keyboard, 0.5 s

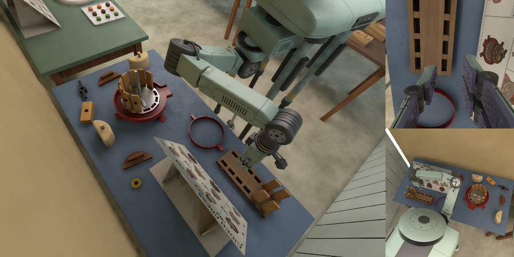R 267 627 242, 0 100 1, -74 1 -67, 30. Base. Camera 840, 10 86 50, 99 -12 0

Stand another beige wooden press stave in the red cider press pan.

> d81 f19 s86 e3
